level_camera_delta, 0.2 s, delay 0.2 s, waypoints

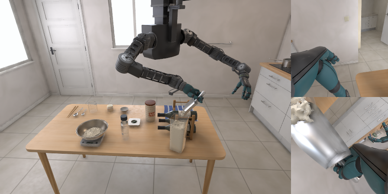R 325 470 911, 32 -2 -95, 81 52 26, 0, tips 17 52 121, 25 53 126, 5 40 119, -10 43 56. L 663 539 1110, -42 89 -19, -14 14 98, 96, tips 15 12 123, 21 -106 124, 4 -106 125, -13 -107 122. Base. Camera 889, -1 44 90, 100 2 0

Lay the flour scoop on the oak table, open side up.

R454494504496500464500t511523486i492474486m500498499r500499500 L500500500500500500500 B500500500
